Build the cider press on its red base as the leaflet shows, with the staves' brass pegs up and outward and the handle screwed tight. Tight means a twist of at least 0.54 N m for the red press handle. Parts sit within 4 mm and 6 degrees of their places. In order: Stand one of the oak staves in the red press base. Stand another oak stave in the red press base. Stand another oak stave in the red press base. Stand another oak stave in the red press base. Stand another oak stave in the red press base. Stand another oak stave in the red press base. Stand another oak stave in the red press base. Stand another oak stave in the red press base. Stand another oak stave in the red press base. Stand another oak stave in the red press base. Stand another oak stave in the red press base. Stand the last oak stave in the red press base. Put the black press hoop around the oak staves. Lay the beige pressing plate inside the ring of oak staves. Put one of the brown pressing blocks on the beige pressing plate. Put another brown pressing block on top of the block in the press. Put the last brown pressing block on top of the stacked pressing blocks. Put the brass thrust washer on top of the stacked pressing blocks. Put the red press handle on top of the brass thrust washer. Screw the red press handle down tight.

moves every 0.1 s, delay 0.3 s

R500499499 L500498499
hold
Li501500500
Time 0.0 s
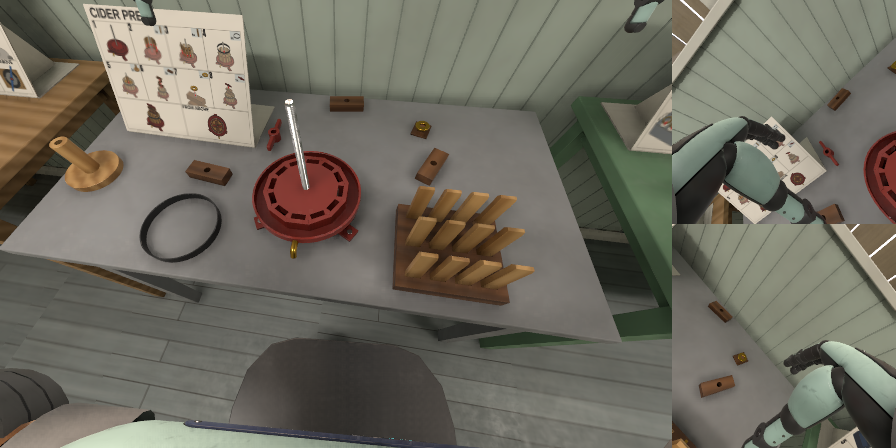C561 R565526332500600500508500600080t513490603i518589604m503589605e615512263 L448528346500600500492500400081t513510603i520411604m505410605e389520291

Lm501500500
Li502500500m502500500
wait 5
R500495498 L500496498e500495498
R500488497501500500500e498489498 L500488497501500500500e499485493
R499480496e498480495 L499479496e500475490
R499474495e496474495 L499474495e501470490
R500471496e495473496 L500471496e503469492
R500474499e495475497 L501474499e504472494
R500479501e496478498 L500479501e503477495
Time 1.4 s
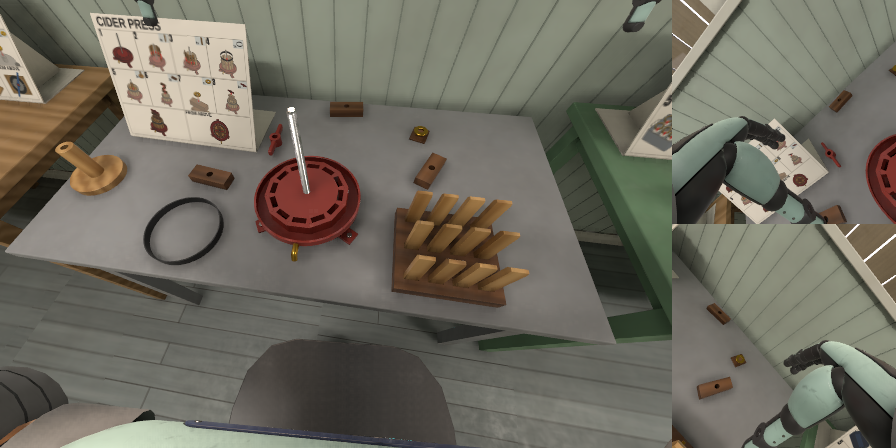C559 R565525335500600501508499600080t513490603i518589604m503589605e614511264 L448528349500600500492500400081t513510603i520411604m505410605e389517290

R500482501e497480498 L500482501e502480496
R500481500e497479497 L500481500e502479496
R500481499e497479497 L500481499e502479496
R500482499e497479498 L500482499e502480497
R500483500e497479498 L500483499e502480497
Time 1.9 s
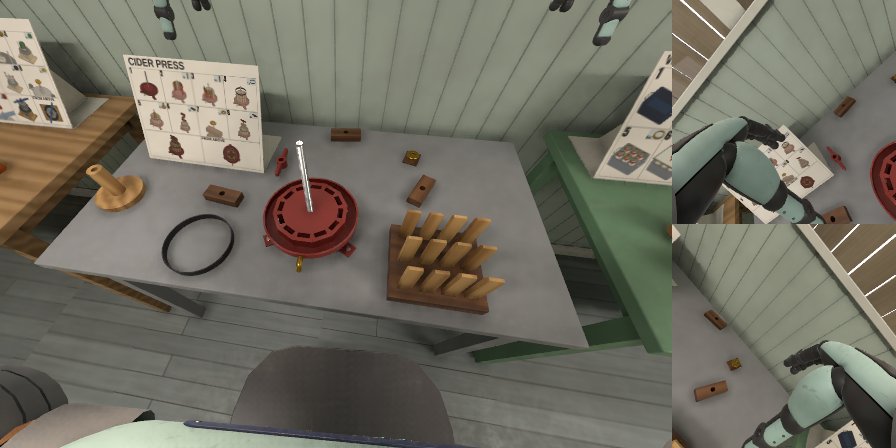C556 R566526341500600500508500600080t513490603i518589604m503589605e613510268 L449529356500600500492500400081t513510603i520411604m505410605e391515293

R500488501500500500500e498481498 L500488500500500500500e501482497
L500495501e501491499
R500499500 L500499501
L500500500
R500497500500500500500 L500497499500500500500
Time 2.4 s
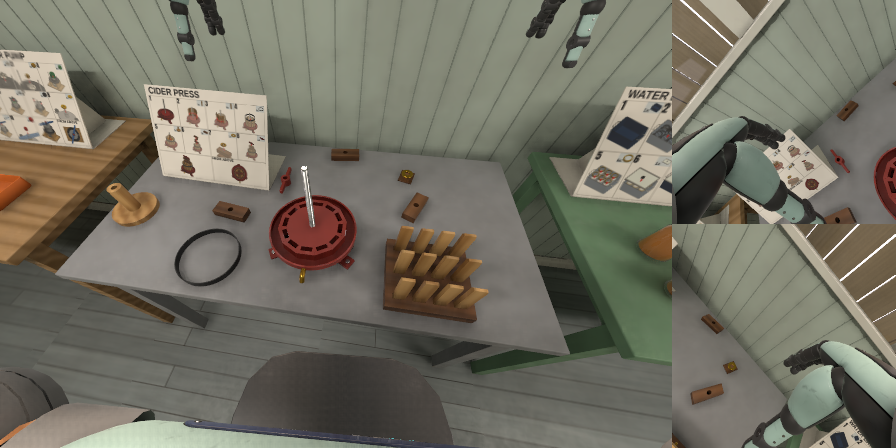C553 R567531347500600500508500600080t513490603i518589604m503589605e613512272 L449533362500600500492500400081t513510603i520411604m505410605e392517297

hold
R499497497
R499497497500500501500
R497499497500500503500
R493501497499500507500e501500499
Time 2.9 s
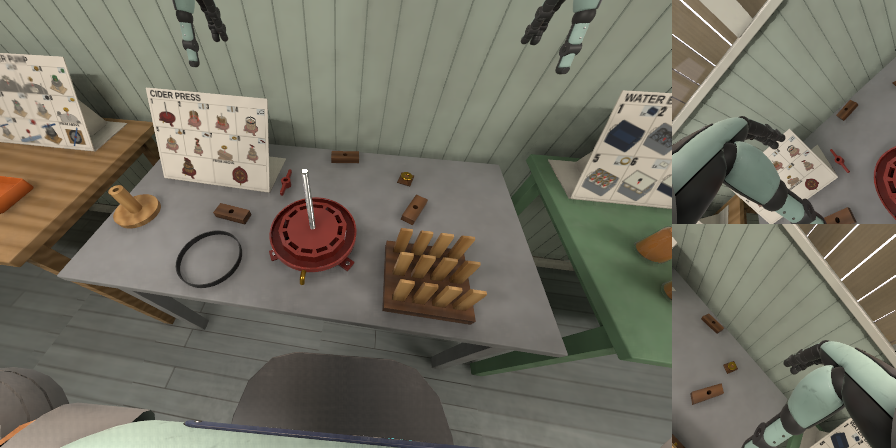C553 R567531347500600500508500600080t513490603i518589604m503589605e612512272 L449533362500600500492500400081t513510603i520411604m505410605e392517296

R489503495498500511500e502501498
R486503493497501515500e503503498
R482503491495501519500e504504497
R479501489494502523500e505505496
R476498488492504527500e506505494
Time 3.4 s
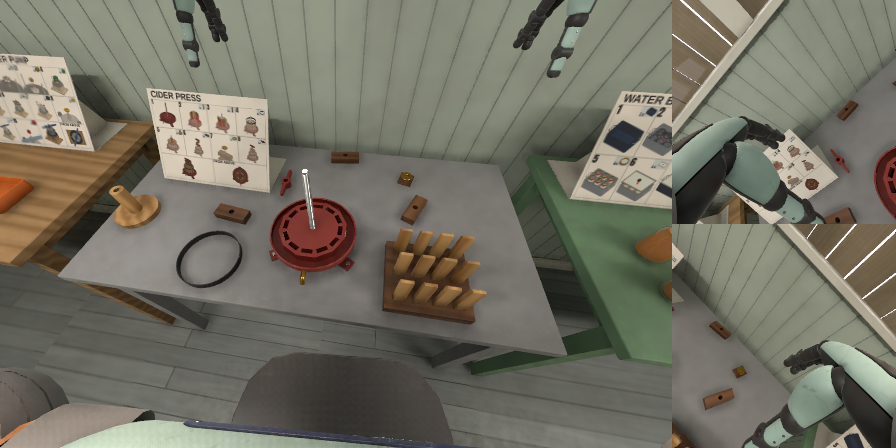C553 R561532345484599497508504600080t513490603i518589604m503589605e614513271 L449533362500600500492500400081t513510603i520411604m505410605e392517297

R474493487490506532500e507505492
R473488486487508537500e507506492
R474482486484510540500e508507491
R477475488481512544500e508507490
R482468492478514547500e508506488
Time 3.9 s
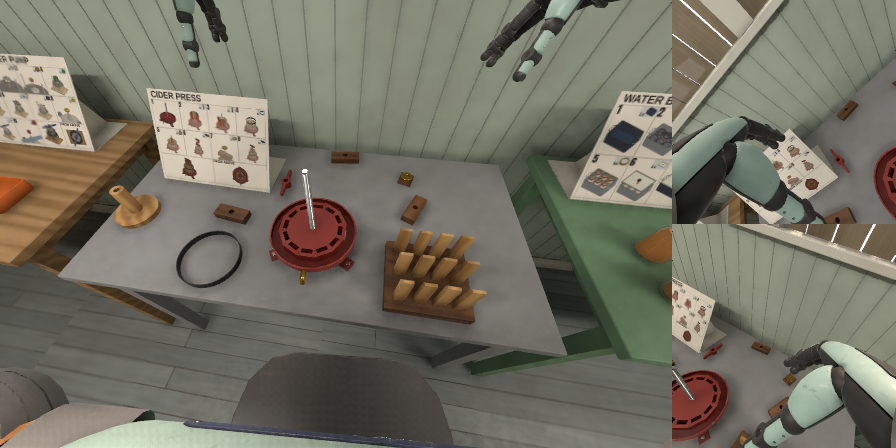C553 R546530339434574486509526596080t513490603i518589604m503590605e617515267 L449533362500600500492500400081t513510603i520411604m505410605e392517297

R491462497473517549500e508507488
R501459503469519552500e508507487
R512460510466520553500e508507486
R525464516463521554500e507506486
R537472522460521556500e507506485
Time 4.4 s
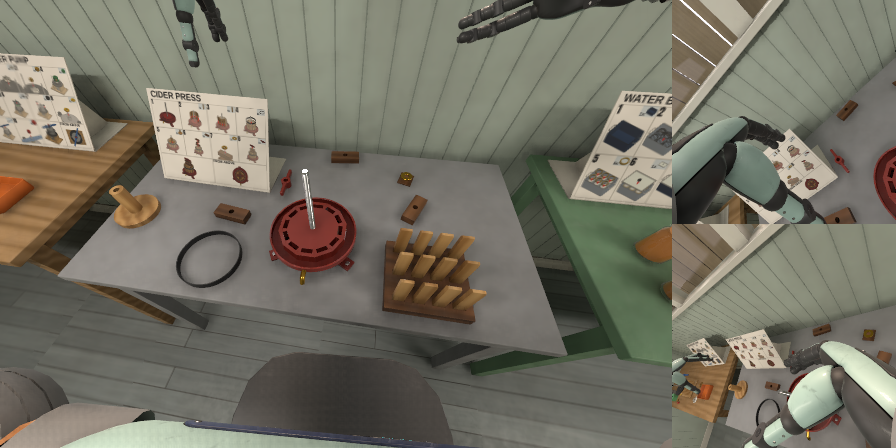C553 R537513337400500494496564577080t513490603i518589604m503590605e622518260 L449533362500600500492500400081t513510603i520411604m505410605e392517297

R546484525458522556500
R554499526457523555500
R558514523456523555500
R558528518456523554500
R554541510458524553500
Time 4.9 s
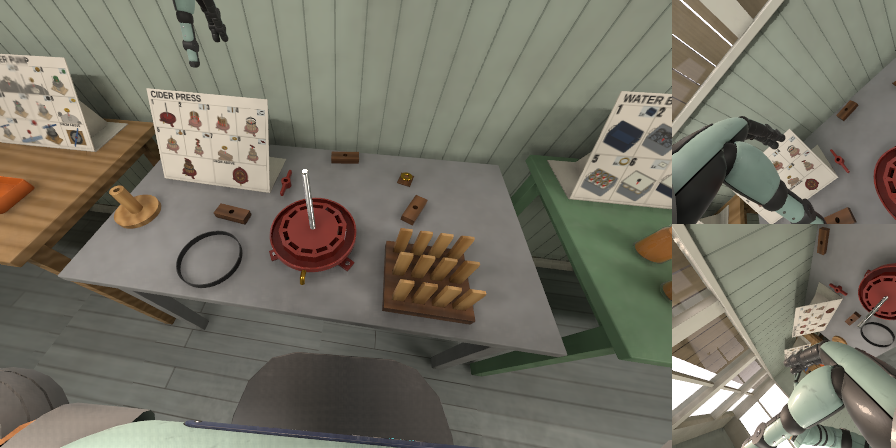C553 R561497352462435565434569531080t513490603i518589604m503590605e625521251 L449533362500600500492500400081t513510603i520411604m505410605e392517297

R549550501459525550500
R541557492460524547500
R532559483461524544500
R524557476463524540500
R517552471466524537500
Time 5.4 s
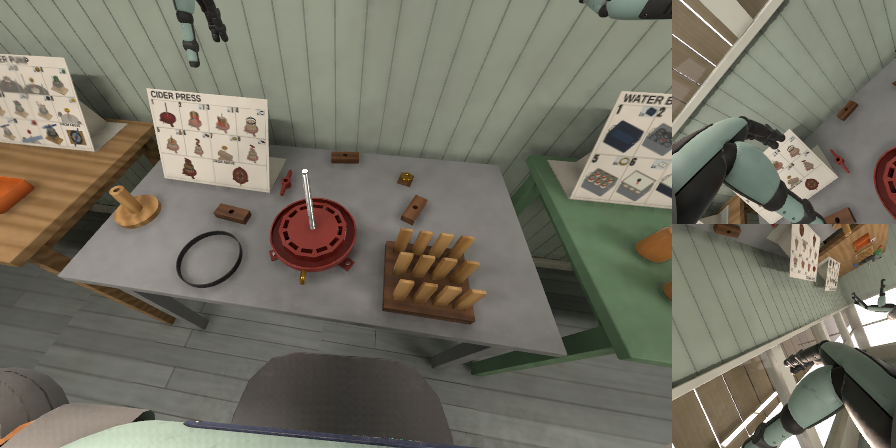C553 R589520357533496594407514534080t513490603i518589604m503590605e627522241 L449533362500600500492500400081t513510603i520411604m505410605e392517297

R512547468468525534500
R507539469470525531500
R504530472474523526500
R503522476479520520500
R501515480483517515500
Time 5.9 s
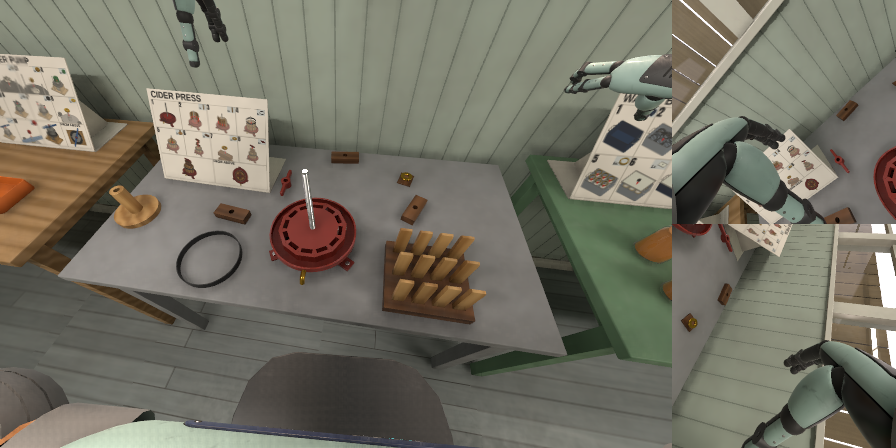C553 R601552342541576550435486574080t513490603i518589604m503590605e627522236 L449533362500600500492500400081t513510603i520411604m505410605e392517297

R500509485487514511500
R500505489491510508500
R500503493495506504500
R499501496498503501500
hold
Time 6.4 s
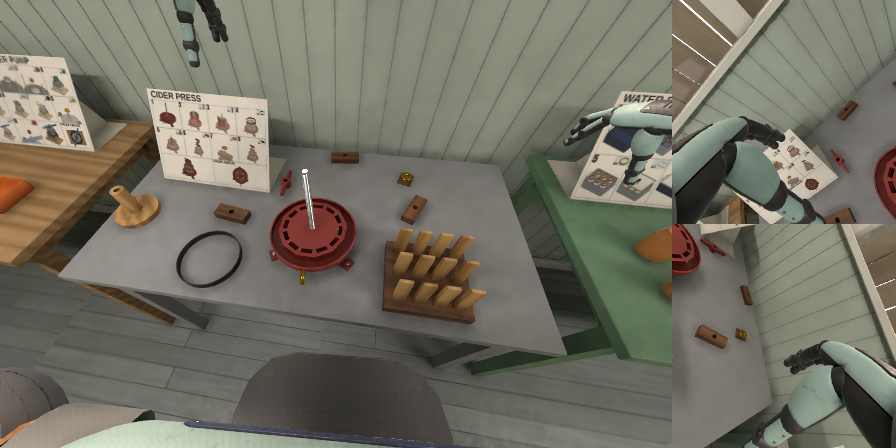C553 R601563330522597510466498594080t513490603i518589604m503590605e627522235 L449533362500600500492500400081t513510603i520411604m505410605e392517297

R499498499500500500500
hold
R500498499
hold
L501500498
L507508494500499502500
L516516488500498505500
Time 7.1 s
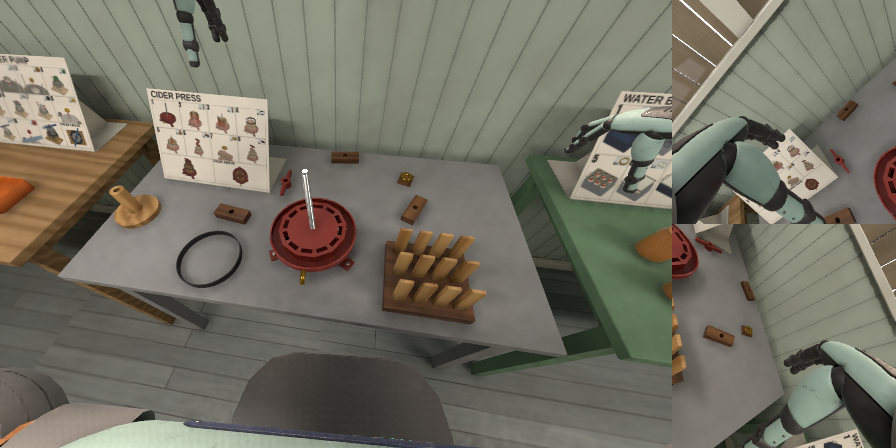C553 R601564329520598506470500595080t513490603i518589604m503590605e627522235 L449533362500600500492500400081t513510603i520411604m505410605e392517297

L527524480500498507500
L536530474500497509500
L540534471500497510500
L541536470500497510500
L540538471500497510500
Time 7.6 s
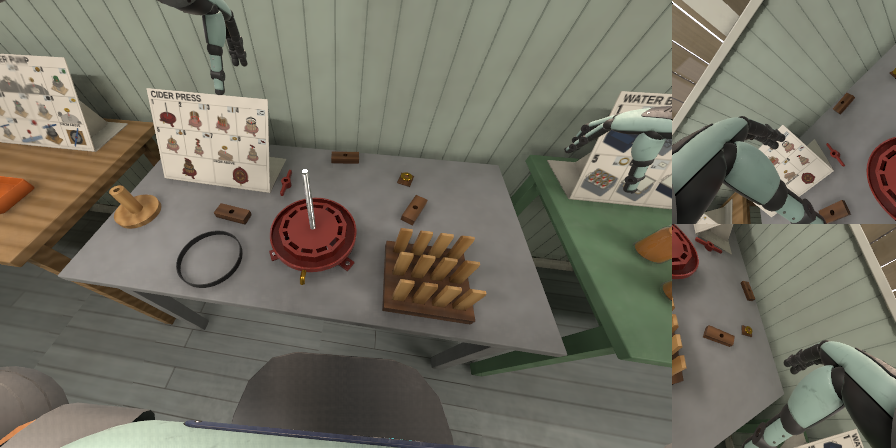C553 R601564329520598506470500595080t513490603i518589604m503590605e627522235 L463546353488599500497499400081t513510603i520411604m505410605e397516301

L538541472500497510500t500497501i500506501m500503500
L534546475500496510500t500492501i500512501m500509500
L529550479499496510500t500489501i500514501m500512500e554507518
L524553483499497510500t500488500i500512500m500512500e554516516
L519555486499497510500t500489500i500511500m500512500e550524514
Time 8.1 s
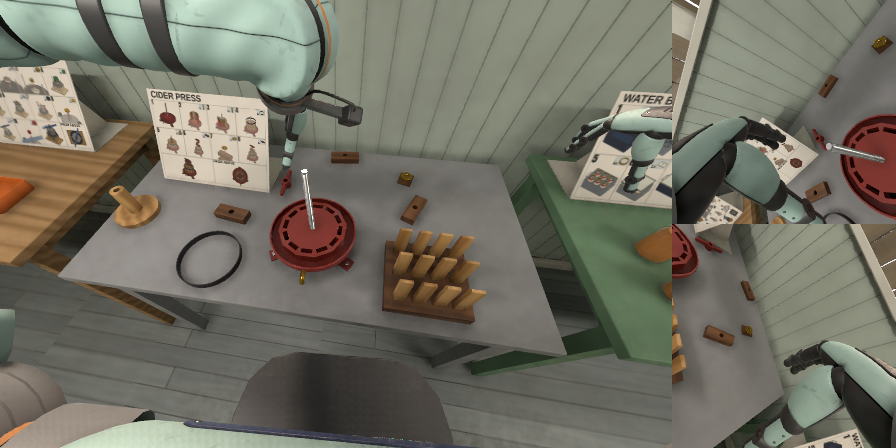C553 R601564329520598506470500595080t513490603i518589604m503590605e627522236 L481567339470595499502500400079t513507604i520417605m505414605e421511310

L513557490499497510500t500489500i500511500m500512500e547530511
L508558494499497510500t500487500i500511500m500512500e541535508
L504557496500497509500t500488500i500505500m500511500e535540506
L502551497500498508500i500505500m500505500e528538503
L500539498499498506500t500497500m500504500e520532501
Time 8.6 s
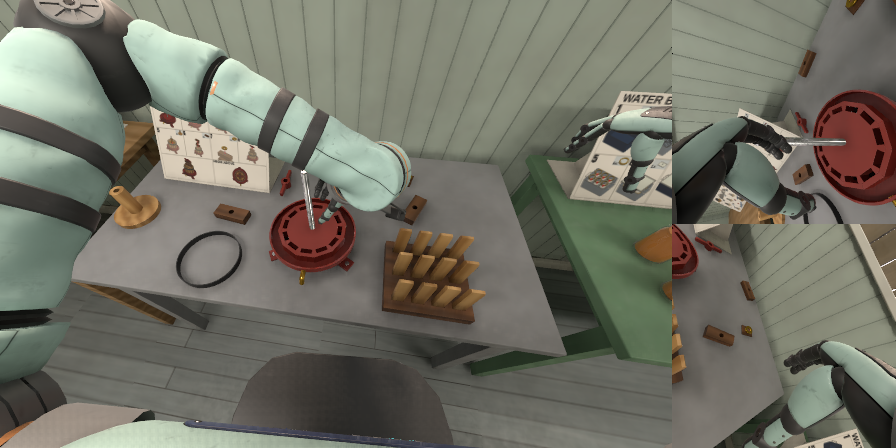C553 R601564329520598506470500595080t513490603i518589604m503590605e627522236 L490599333451587495509499400043t513490605i520436606m505433605e448525317

L499525499500499503500m500501500e512522500
L499512499500500501500t500493499i500505499m500505499e505512500
Lt500499500i500500499m500501500e501505500
Li500499500
Lt500502500
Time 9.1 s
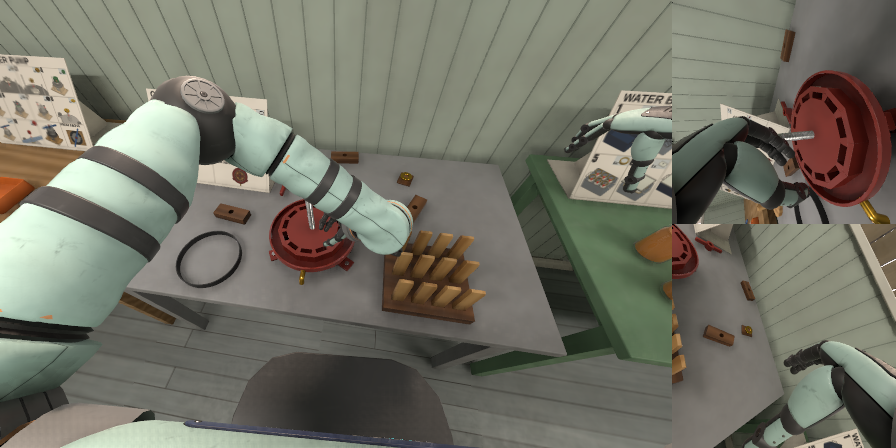C553 R601564329520598506470500595080t513490603i518589604m503590605e627522235 L491618332442581493513500401028t513481605i520441605m505440605e458538317

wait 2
L498498499
L498497498
hold
L498498499
hold
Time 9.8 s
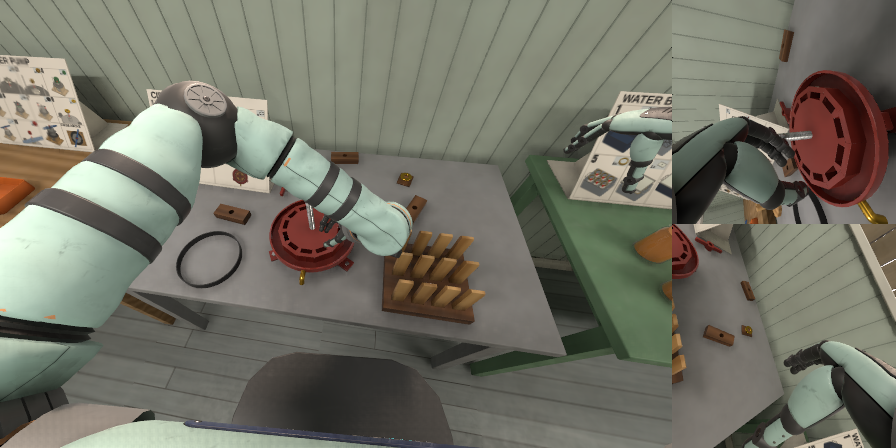C553 R601564329520598506470500595080t513490603i518589604m503590605e627522236 L490618332442581493512500401028t513481604i520440605m505441605e457538317

hold
B500496495
B499485481
B498472464
B497462450
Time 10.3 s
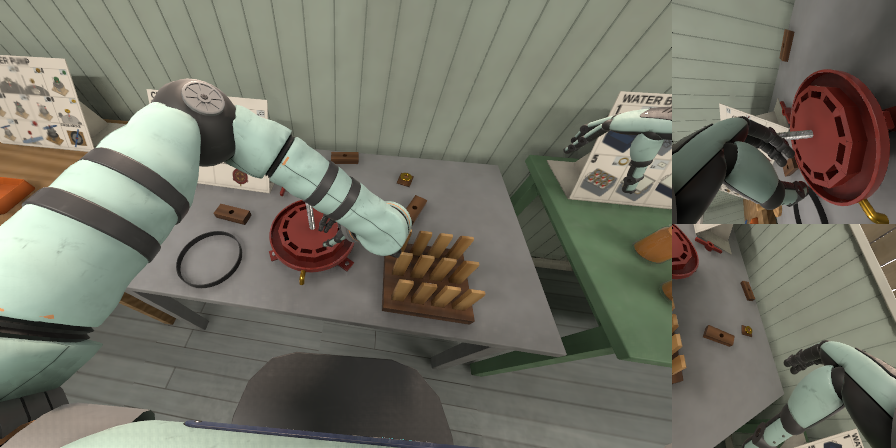C553 R601564329520598506470500595080t513490603i518589604m503590605e627522235 L490617332442581493512500401028t513481604i520440605m505441605e458538318

B496456441
B496454439
B496457444
B497465454
B499477470
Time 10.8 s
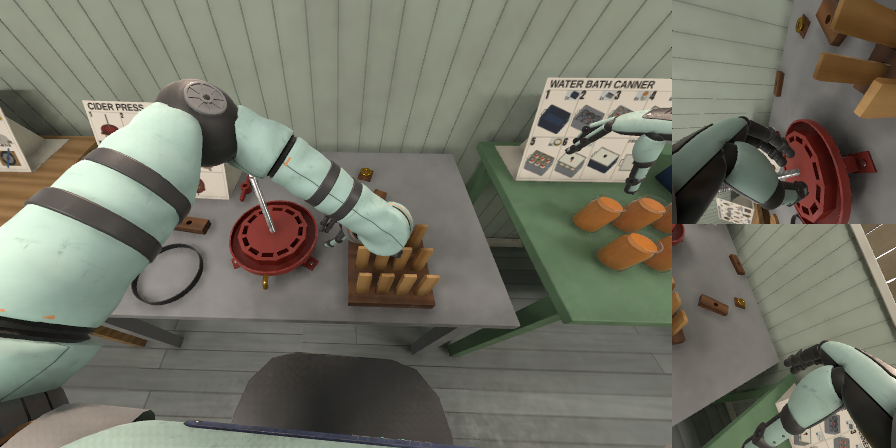C553 R602565328520598506470500595080t513490603i518589604m503590605e629522231 L491617332442581493512500401028t513481604i520440605m505441605e462538317

B500491488
hold
hold
hold
hold
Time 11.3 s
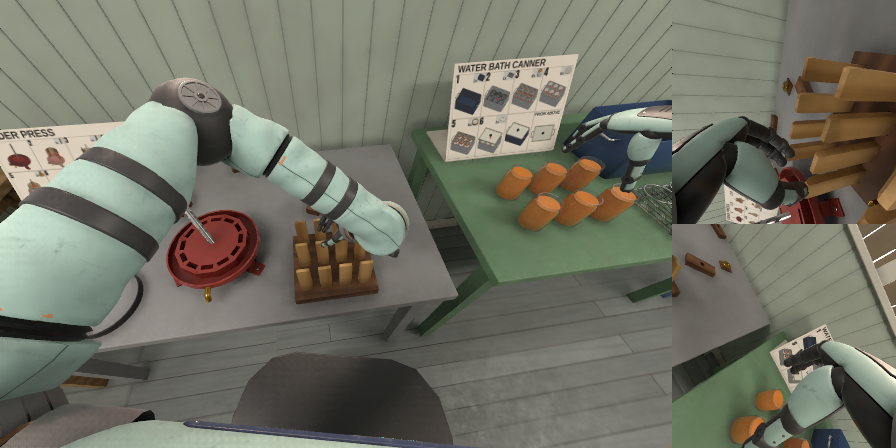C553 R600564329519598506470500595080t513490603i518589604m503590605e624522237 L489617333442581493512500401028t513481604i520440605m505441605e454538318

hold
hold
hold
hold
hold
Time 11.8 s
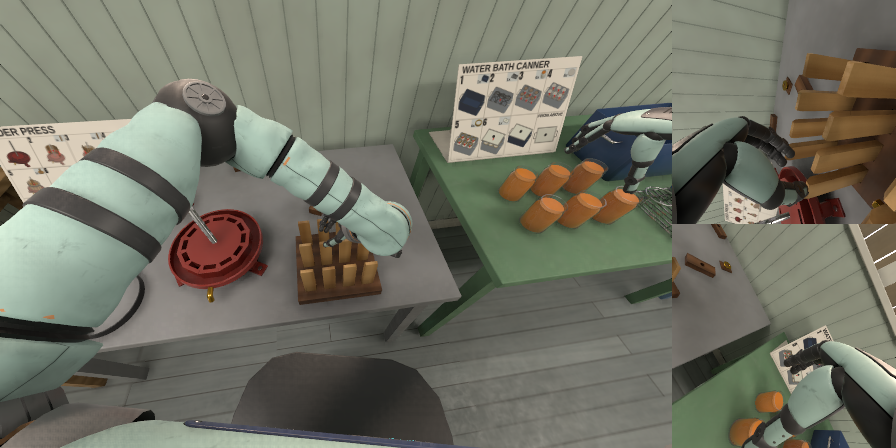C553 R601564329519598506470500595080t513490603i518589604m503590605e626522236 L490617332442581493512500401028t513481604i520440605m505441605e457538318

L500507499
L502514499t500498500i500503500m500502500
L501517499t500496500
L499517499t500498500i500502500
L498516499t500496499i500503499m500502499
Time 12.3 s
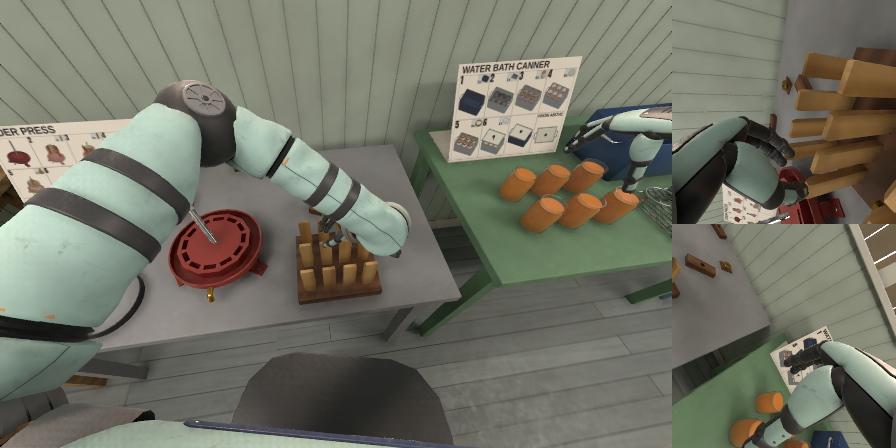C553 R601564329520598506470500595080t513490603i518589604m503590605e627522235 L491620332442581492512500401028t513481604i520440605m505441605e459541317

L498513498t500500501i500500499m500501500
L499507498t500501500i500499500
Li500499501
hold
Lt500497500i500502500m500503500
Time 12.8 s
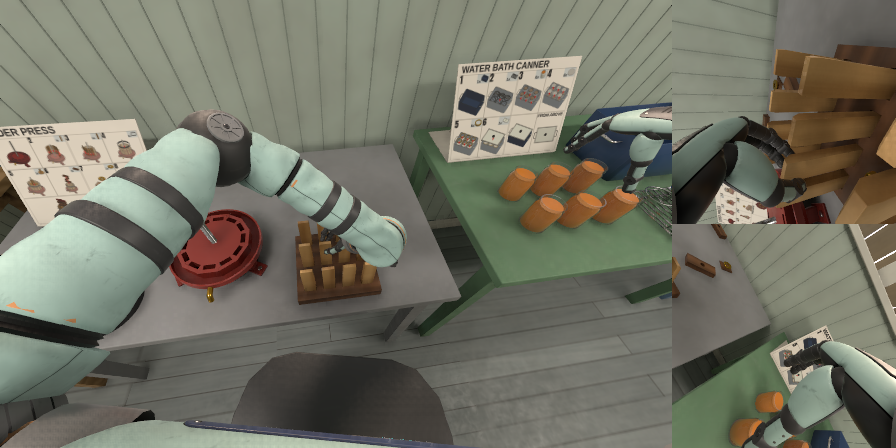C553 R601564329520598506470500595080t513490603i518589604m503590605e627522236 L491629332442581492512500401022t513478604i520444605m505443605e460547317

Lt500495500i500506500m500505500
Li500506500m500505500
Lt500496500i500506500m500505500
Lt500496500i500506500m500505500
Li500506500m500505500
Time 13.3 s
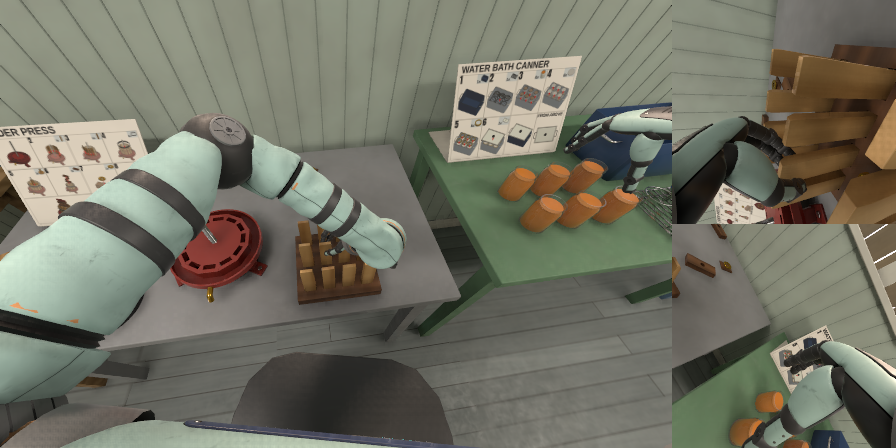C553 R601564329520598506470500595080t513490603i518589604m503590605e627522236 L491629332442581493512500401017t513476604i520446606m505447605e459547317

Lt500501500i500501500m500505500
Lt500497499i499503499m500501499
Lt501489497i499505498m500503498
Lt501483495i499508497m500505497
Lt501483494i498509497m499506497
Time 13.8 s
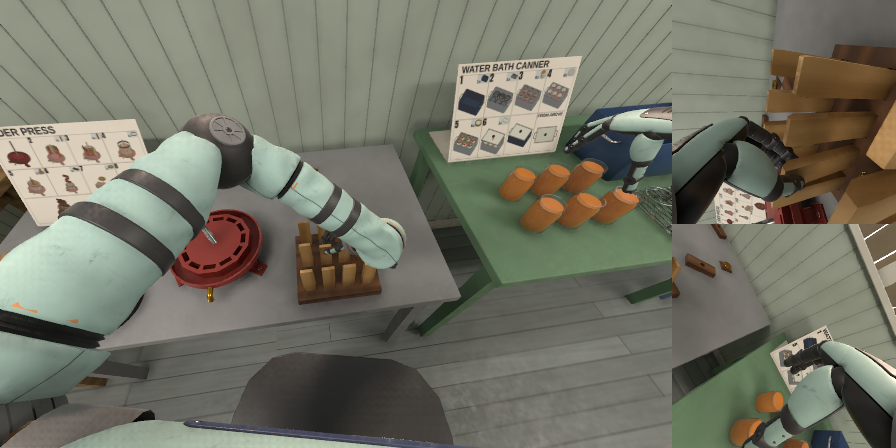C553 R601564329520598506470500595080t513490603i518589604m503590605e627522236 L491629332442581493512500401010t513475605i520452606m505453606e459547317

L499498499t501483494i498510496m499507496
L499494500
L499489500
L499482500500499501500m500507497
L500476499e499485500
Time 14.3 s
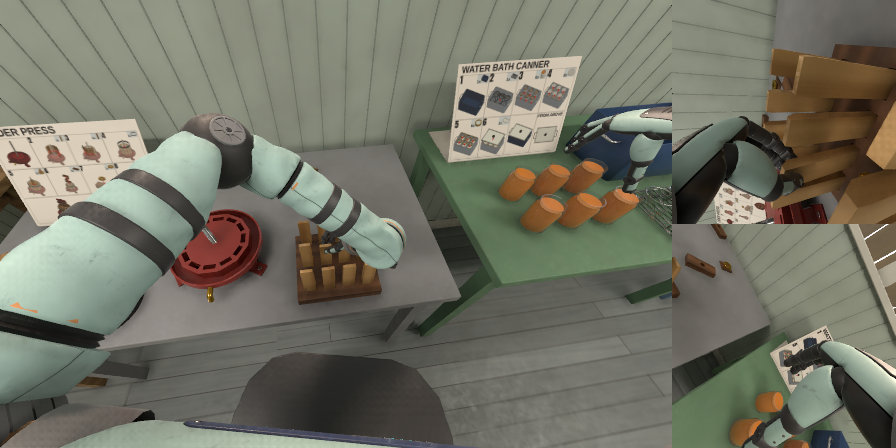C553 R601564329520598506470500595080t513490603i518589604m503590605e627522236 L491628332442581493512500401007t513472604i520452606m505452605e459547317

L500468499499496499500e496478500
L499459500498493499500e497469498
L497449501497490499500e495462496
L494441503497488498500e491456494
L488442509497487498500e484460493
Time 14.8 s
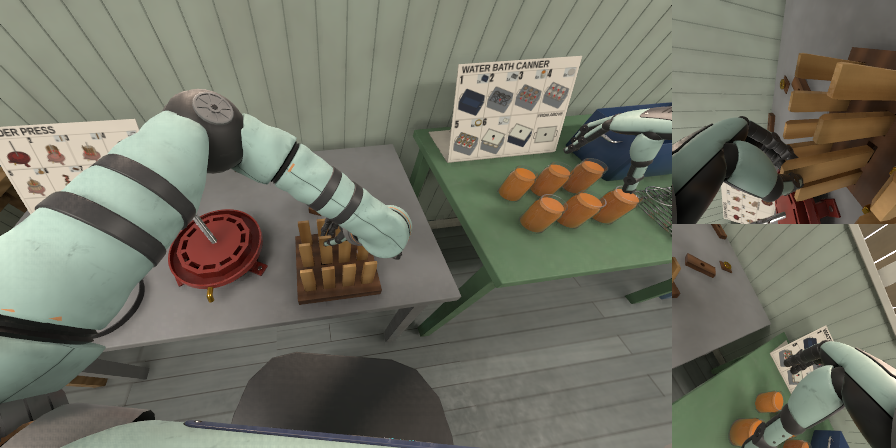C553 R601564329520598506470500595080t513490603i518589604m503590605e627522236 L491616332443581489517499401007t512472604i520453605m506452605e458535317

L480449516497487498500
L470463524497488498500
L462476531497488498500
L456490536497488498500t503483494i498508497e466509505
L452501538498488498500
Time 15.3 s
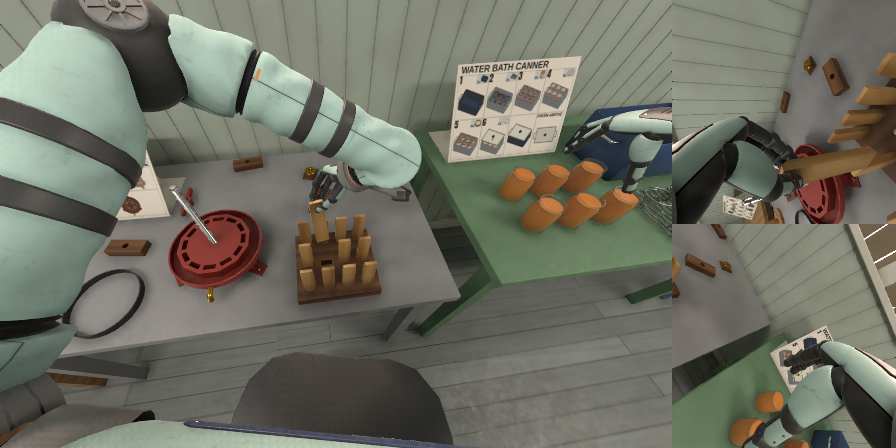C553 R601564329520598506470500595080t513490603i518589604m503590605e626522236 L485588338450583473537493408007t512472604i520453605m506452605e447516315

L449509536498487497500
L447511532498487497500
L443512524499488497500
L440512516499488497500
L438512508499488497500e463517495
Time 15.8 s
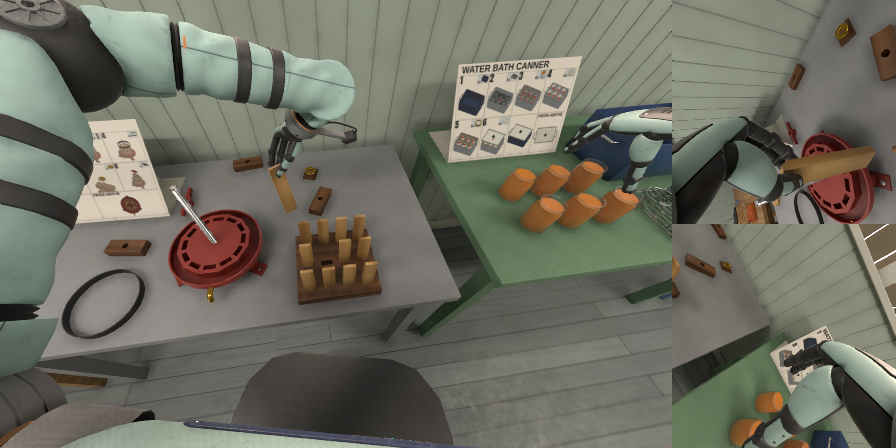C553 R601564329520598506470500595080t513490603i518589604m503590605e627522235 L460587357463583457558485420007t512472604i520453605m506452605e430523317

L437512500499488497500
L438512492499487497500
L440511486499487496500
L440511483499487496500
L440510482499488497500
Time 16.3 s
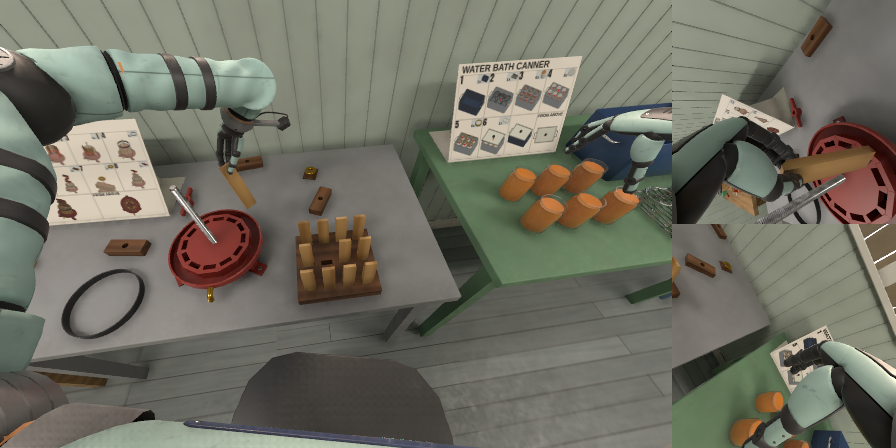C553 R601564329520598506470500595080t513490603i518589604m503590605e627522235 L428594363480583448574478436007t512472604i520453605m506452605e408530312

L442510483500488497500
L447510485500489497500t504483494m499508496
L460514488500491497500
L474517491500493498500
L487516495500496499500
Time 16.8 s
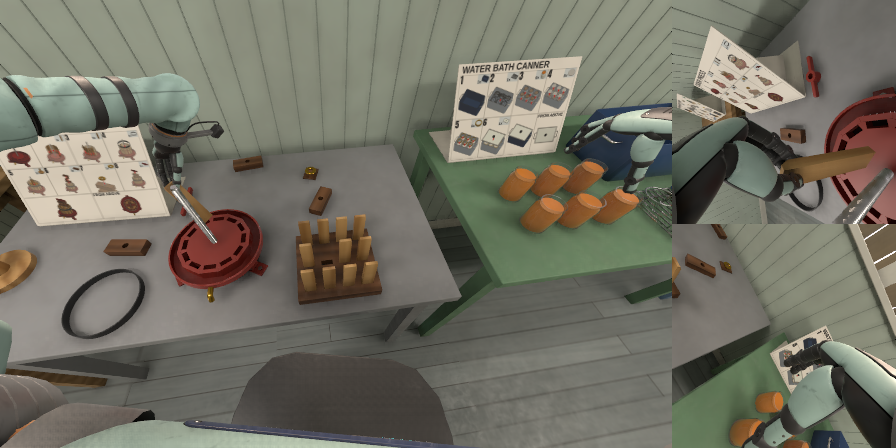C553 R602564329520598506470500595080t513490603i518589604m503590605e627522235 L397601354499583444585472456007t513472604i520453605m506452605e390533301

L497512498
L501506499
hold
hold
hold
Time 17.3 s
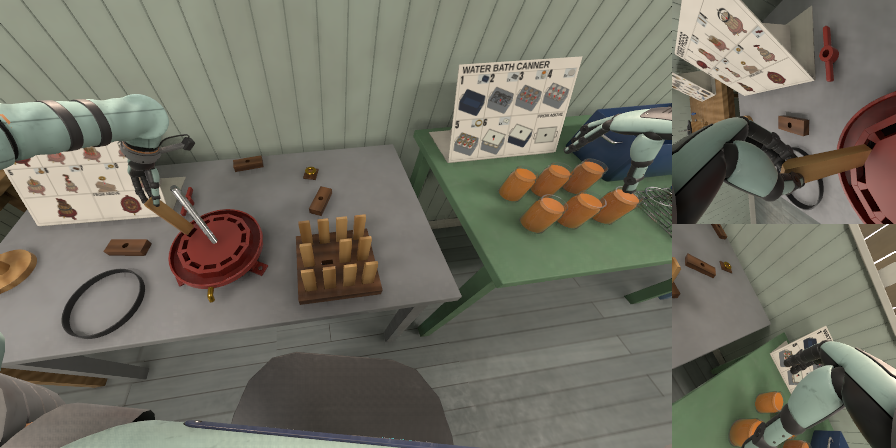C553 R602564329520598506470500595080t513490603i518589604m503590605e627522235 L387610352506583444588469464007t514472604i520452606m506453605e387537300

hold
hold
L501498499
hold
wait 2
L498502501500501497500
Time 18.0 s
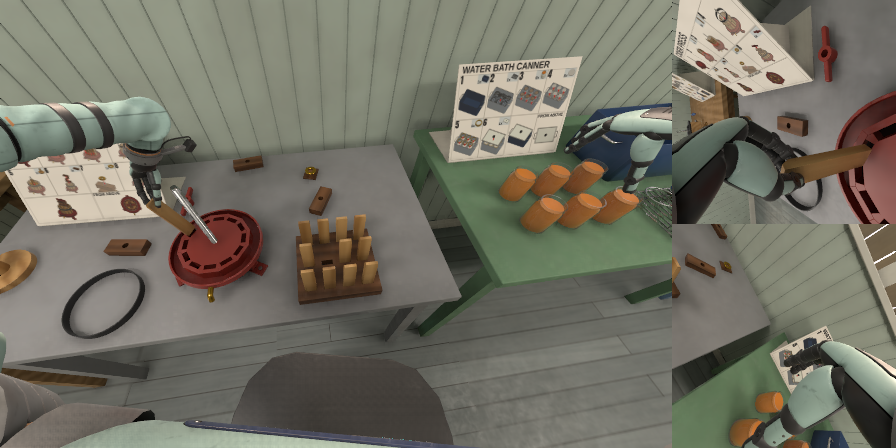C553 R602564329520598506470500595080t513490603i518589604m503590605e627522235 L387609352506583444588469464007t514472604i520452606m506453605e387537300

L496506503500502495500
L496505502
L498503500501500499500
L497501499
L496500498
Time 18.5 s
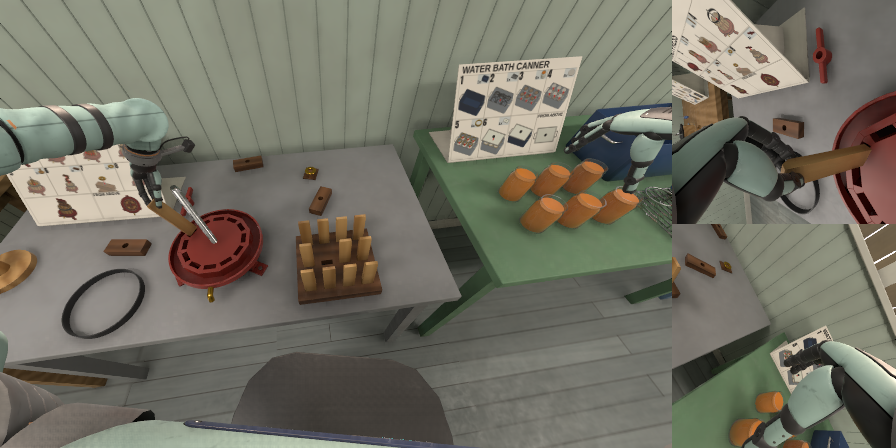C553 R602564329520598506470500595080t513490603i518589604m503590605e627522235 L386612353509582444586465462007t514472604i520452606m506453605e387539300

L497499497500501503500
L501498498501501507500t501483494m499507497
L509497499501501512500
L516497498500501515500
L520498498500501516500
